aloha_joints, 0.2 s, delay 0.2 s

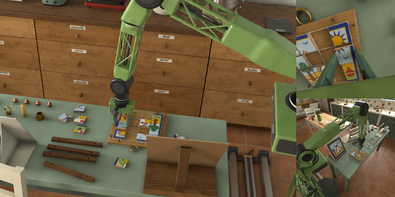R joints 5 65 106 -1 8 -100, 818 -64 38, 0 0 -100, 99 10 0, 49. Torso joints 902. Base. Camera 410 1330 1262, 16 -79 -59, -97 -24 5
[0.084, 1.141, 1.854, -0.014, 0.146, -1.744, 0.47, 0.902, 0.000, 0.000, 0.000]

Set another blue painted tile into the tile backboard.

[0.084, 1.146, 1.851, -0.014, 0.144, -1.743, 0.42, 0.902, 0.000, 0.000, 0.000]
